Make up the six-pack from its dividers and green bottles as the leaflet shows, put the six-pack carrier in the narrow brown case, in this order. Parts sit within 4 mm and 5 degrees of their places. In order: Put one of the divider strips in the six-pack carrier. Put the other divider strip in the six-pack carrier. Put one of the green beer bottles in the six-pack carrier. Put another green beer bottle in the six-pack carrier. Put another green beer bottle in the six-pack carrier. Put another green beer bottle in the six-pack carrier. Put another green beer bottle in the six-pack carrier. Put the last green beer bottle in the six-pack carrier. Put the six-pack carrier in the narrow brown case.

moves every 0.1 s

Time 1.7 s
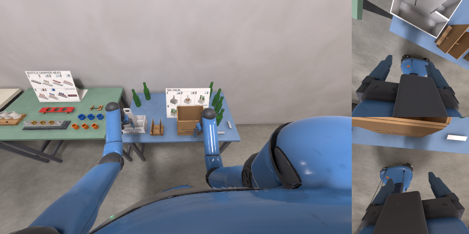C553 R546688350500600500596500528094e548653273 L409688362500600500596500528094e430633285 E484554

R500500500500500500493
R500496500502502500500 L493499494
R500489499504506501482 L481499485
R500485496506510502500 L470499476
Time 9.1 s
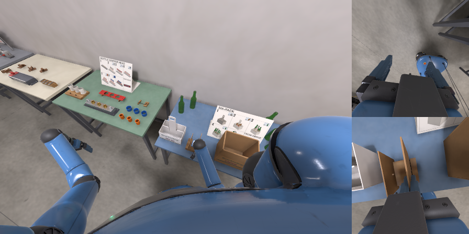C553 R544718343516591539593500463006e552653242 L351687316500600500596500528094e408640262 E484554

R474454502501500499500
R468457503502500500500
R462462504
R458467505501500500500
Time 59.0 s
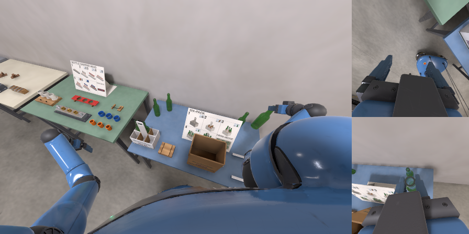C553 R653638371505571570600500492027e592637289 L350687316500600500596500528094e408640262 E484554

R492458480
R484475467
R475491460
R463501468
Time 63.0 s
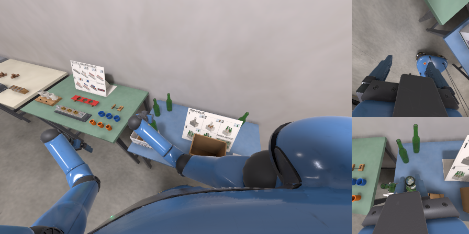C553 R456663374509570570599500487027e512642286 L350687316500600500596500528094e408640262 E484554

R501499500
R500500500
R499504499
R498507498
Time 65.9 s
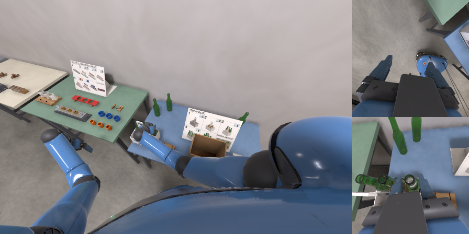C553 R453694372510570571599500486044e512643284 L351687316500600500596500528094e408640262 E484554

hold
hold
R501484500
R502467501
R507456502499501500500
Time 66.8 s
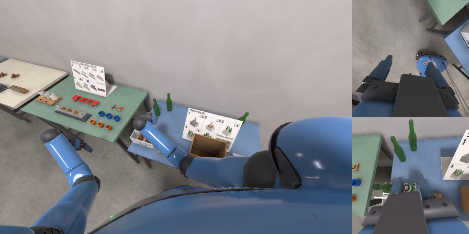C553 R461668374510572569599500485044e517644285 L351687316500600500596500528094e408640263 E484554

R547476511499502500500
R552486512498502500500
R554493513
R555498512498501500500
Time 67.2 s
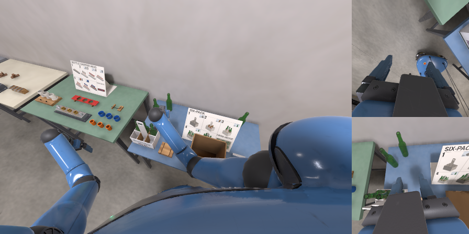C553 R482659379511574567599501483044e526648284 L351687316500600500596500528094e408640262 E484554

R554501512498502500500
R554503512
R554504511499502500500
R554504510498502500500
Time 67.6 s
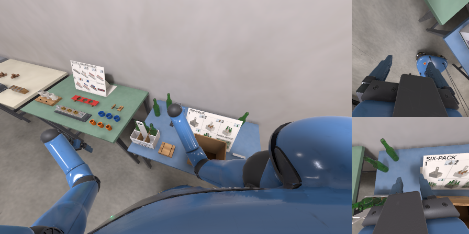C553 R509660384512576564598501481044e535650283 L351687316500600500596500528094e408640262 E484554

R554505510
R554506510499501500500
R554506509498502500500
R554506508498502500500
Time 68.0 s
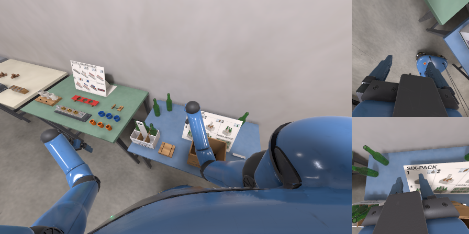C553 R532663389513578562598501479044e542651282 L351687316500600500596500528094e408640262 E484554

R554508507498502500500
R554508507498502500500
R554508507498501500500
R554509506498501500500
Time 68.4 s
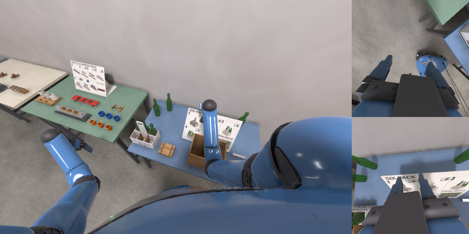C553 R556666392513580559597500478044e548651283 L351687316500600500596500528094e408640262 E484554

R555510505498502500500
R554510505498502500500
R554510505498502500500
R554510505498502500500
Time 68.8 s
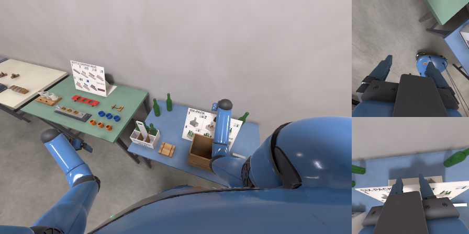C553 R578670394514581557597500476044e555649288 L351687316500600500596500528094e408640262 E484554

R554510505498502500500
R554510505498502500500
R553510505498502501500
R554510505498502501500
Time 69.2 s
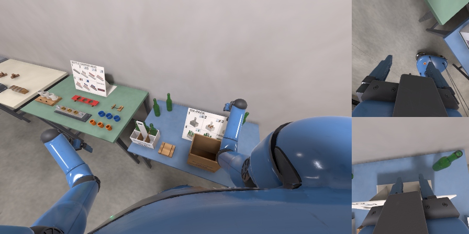C553 R601675396515583553596500473044e564645294 L351687316500600500596500528094e408640262 E484554

R554509505498502500500
R553509504498501500500
R554510504498501500500
R554510505498502500500
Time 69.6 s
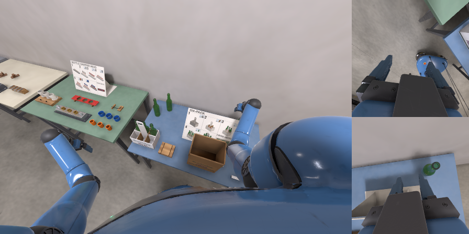C553 R628680399515585550596500471044e576638302 L351687316500600500596500528094e408640262 E484554

R552509505498502500500
R543507504
R532505503499501500500
R516503501499501500500
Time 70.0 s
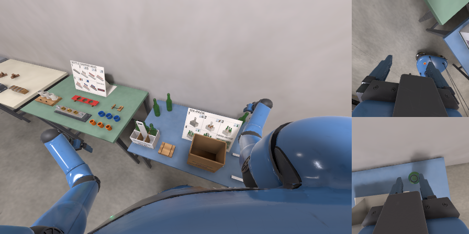C553 R646684400515586548595500469044e589627310 L350687316500600500596500528094e408640262 E484554

R504500500
hold
hold
hold
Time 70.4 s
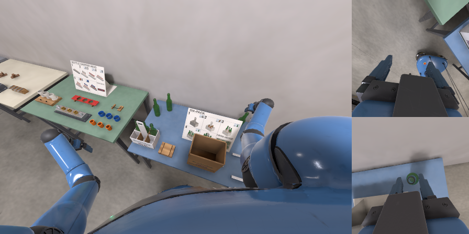C553 R649684400516587547595500469044e590625310 L351687316500600500596500528094e408640262 E484554

hold
hold
R500501501
hold
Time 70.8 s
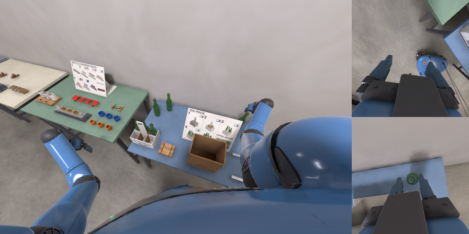C553 R649685400516587547595500469044e590625310 L350687316500600500596500528094e408640262 E484554

hold
hold
R500511499
R500522499
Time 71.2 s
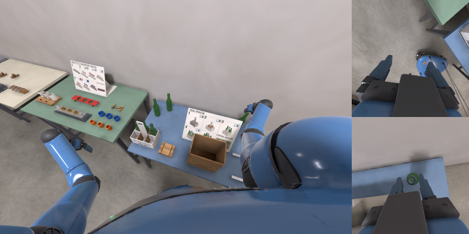C553 R649688401516587547595500469044e590625311 L351687316500600500596500528094e408640263 E484554

R500523499
R500518500500500500460
R500510500500500500460
R500504500500500500460
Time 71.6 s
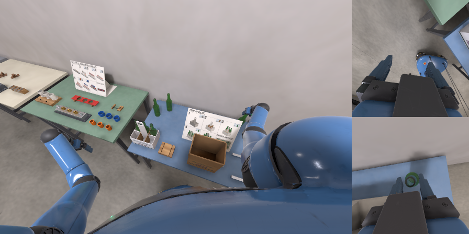C553 R648695400516587547595500469044e591623312 L350687316500600500596500528094e408640262 E484554

hold
R500499500500500500461
hold
hold
hold
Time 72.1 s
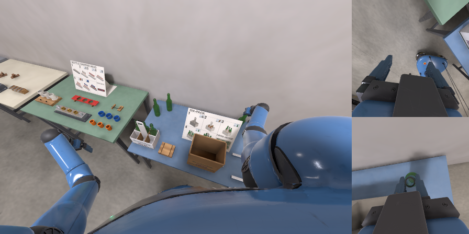C553 R648695401515587547595500469028e591622313 L350687316500600500596500528094e408640262 E484554

hold
R500499499
R500497499
R500485500
R498472502
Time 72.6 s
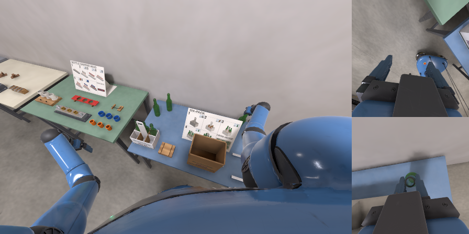C553 R648691401515587547595500469028e591623312 L350687316500600500596500528094e408640262 E484554

R488467510
R476470518501499500500
R463480519502499501500
R453490515501499501500
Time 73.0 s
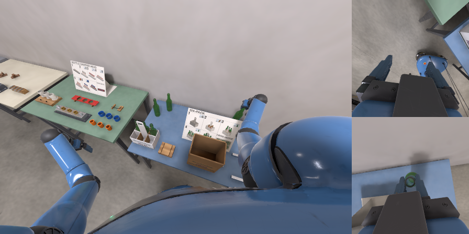C553 R636680407514586548595501469028e585626312 L350687316500600500596500528094e408640262 E484554

R448497510501498501500
R447499507
R447500505501499501500
R448499506501499501500
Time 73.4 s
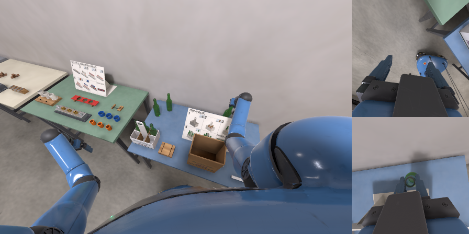C553 R613680411512586549596503471028e573634310 L351687316500600500596500528094e408640262 E484554

R448499507501498501500
R447499509
R447500511501499501500
R448500512501499501500
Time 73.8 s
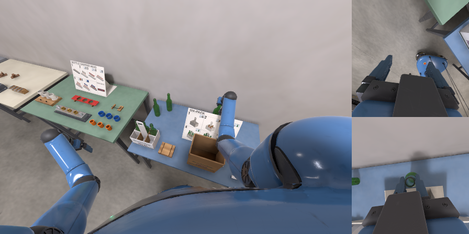C553 R590680415511586551596504473028e563638309 L351687316500600500596500528094e408640262 E484554

R449499512501499501500
R449499513501498501500
R449499515
R449499516501499501500
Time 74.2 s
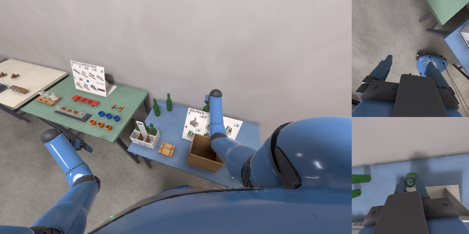C553 R570681421509585551597505475028e555637311 L351687316500600500596500528094e408640262 E484554

R449499517501499501500
R450499517
R449498517501499501500
R449499514501498501500
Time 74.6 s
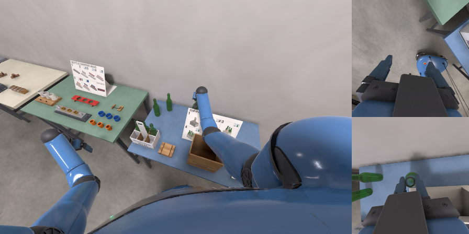C553 R547681429508585552597506476028e546632318 L351687316500600500596500528094e408640262 E484554

R449497506501498501500
R450493496
R454490482501499501500
R458488471
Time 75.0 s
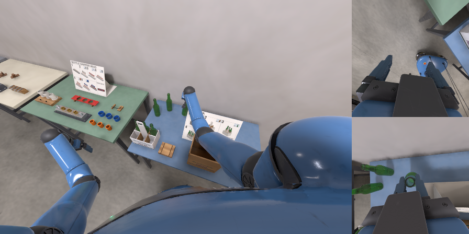C553 R523678425506584553597507478028e537632317 L351687316500600500596500528094e408640262 E484554

R463488464501499501500
R466487461
R470487458500499501500
R472486457500498501500
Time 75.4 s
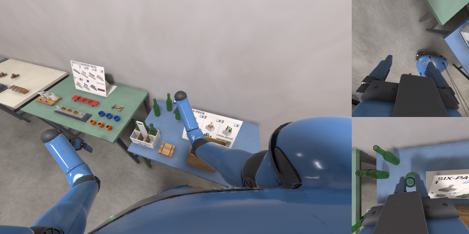C553 R508672408504584554598509480028e533640305 L351687316500600500596500528094e408640262 E484554

R472486457
R472486457501499500500
R473486457
R472486457501499501500
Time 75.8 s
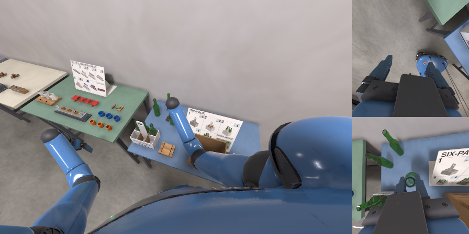C553 R497667392503584555598509481028e530645293 L351687316500600500596500528094e408640262 E484554

R472486457
R472486457
R472486457500499501500
R472486457
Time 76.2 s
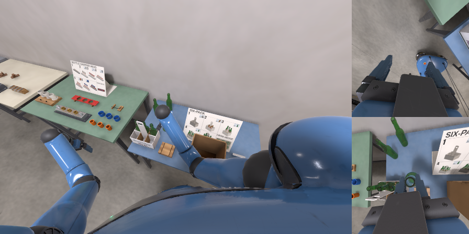C553 R483660371501583555598511483028e528648284 L351687316500600500596500528094e408640262 E484554

R470488458501499501500
R467491460
R462495464500499501500
R457499470500498501500
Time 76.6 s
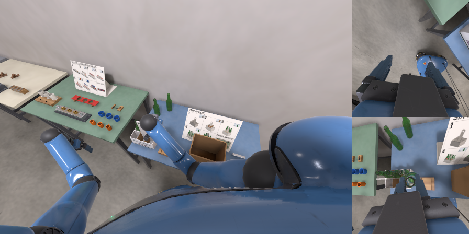C553 R467657355499583556598512484028e523648279 L351687316500600500596500528094e408640263 E484554

R453502480
R449504490
R448506499501499501500
R450508504
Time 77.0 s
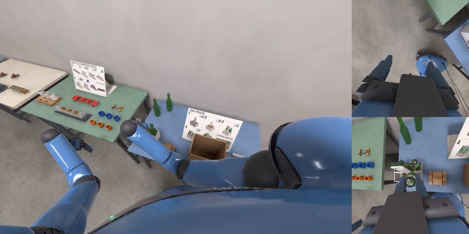C553 R445660351499582557598512485028e512644280 L351687316500600500596500528094e408640262 E484554

R463510509
R477510512500499501500
R490507508
hold
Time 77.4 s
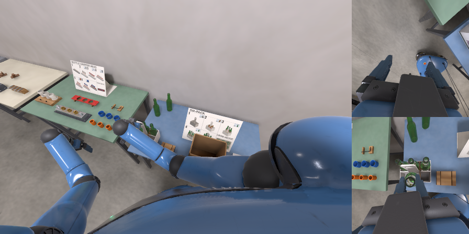C553 R436664355498582557598513486028e504639283 L351687316500600500596500528094e409640262 E484554

hold
hold
R500499500
hold
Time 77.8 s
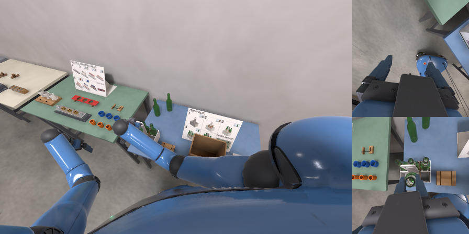C553 R436664355497582557598513486028e504639284 L351687316500600500596500528094e408640262 E484554

R501501502
R503505506
R504507506
R504506503
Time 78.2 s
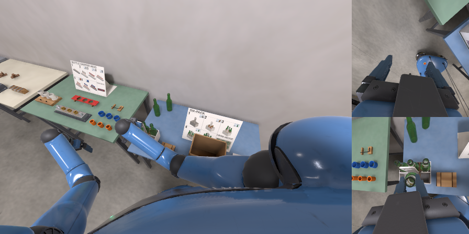C553 R437666357497582557598513486028e505639284 L351687316500600500596500528094e408640262 E484554

R504504500
R503504498
R501505499500500499500
R497505500500500498500
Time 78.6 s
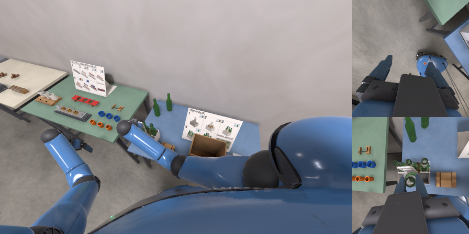C553 R438668357498582557598512486028e506640284 L351687316500600500596500528094e408640262 E484554

R492507503499499497500
R489512506497499495500
R488519507495500494500
R490526507495500495500
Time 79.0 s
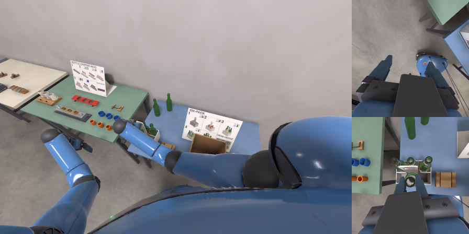C553 R434674359504585553599504486028e500635287 L351687316500600500596500528094e408640262 E484554

R493532505496500496500
R498535503
R500532501499499500500
R501526499
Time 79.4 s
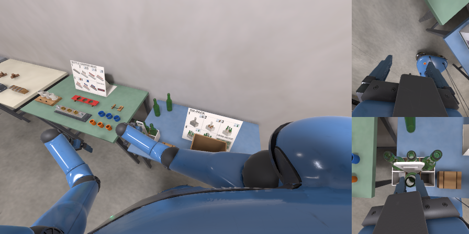C553 R432691361507587550599500487028e496631290 L351687316500600500596500528094e408640262 E484554

R501517499499500500517
R500508499
R500502500
hold
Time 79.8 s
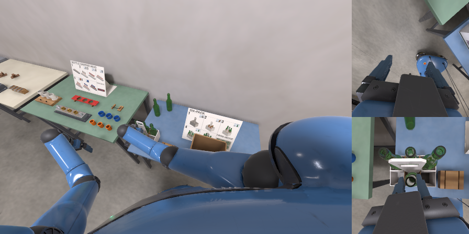C553 R432694361507587549599500486040e495630291 L351687316500600500596500528094e408640262 E484554

hold
hold
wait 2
R500484499500499500500
R501468500499497500500
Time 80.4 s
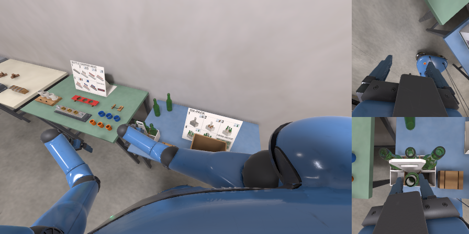C553 R432694361507587549599500486045e496631290 L351687316500600500596500528094e408640262 E484554

R505457501498496500500
R513452502498495500500
R524453505498495500500
R534461507498496500500
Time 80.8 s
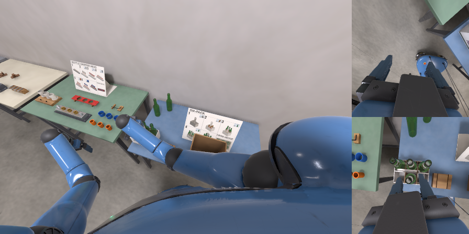C553 R438672362502588547600500494045e502635290 L351687316500600500596500528094e408640263 E484554

R543471510498497500500
R550481512498497499500
R553490513499498499500
R554496513499498499500
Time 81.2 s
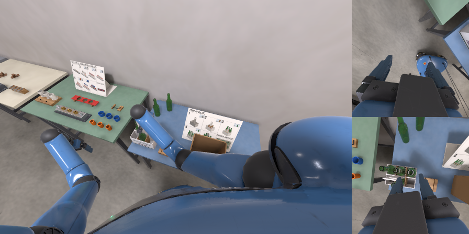C553 R458662367500589545600501499045e513641291 L351687316500600500596500528094e408640262 E484554

R554499514
R553501516499499500500
R552502518499498500500
R552503520
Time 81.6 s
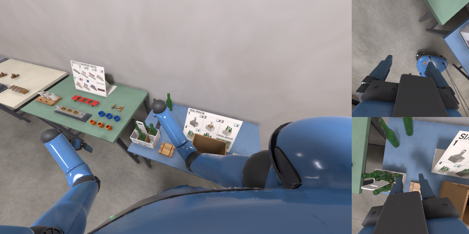C553 R481662374498590544600501502045e525645290 L351687316500600500596500528094e408640263 E484554

R551504521500499499500
R550506522500499499500
R549507523499499500500
R548508524499499500500
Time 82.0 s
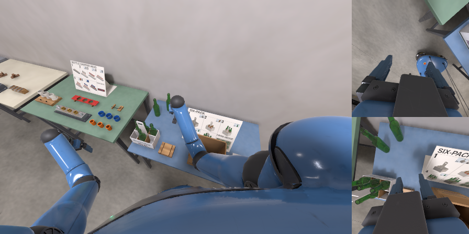C553 R504665383498590543600500504045e534647292 L351687316500600500596500528094e408640262 E484554

R548508525
R548508526500499499500
R548508525
R548508525500499500500
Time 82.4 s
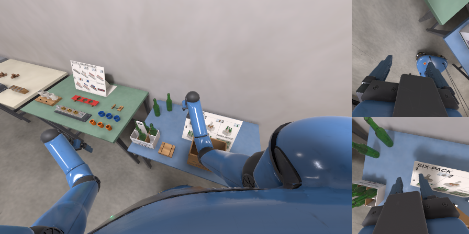C553 R525669394498591542600500506045e541645297 L351687316500600500596500528094e408640262 E484554

R547508525500498500500
R547508525
R548508525500499500500
R548508525499499500500
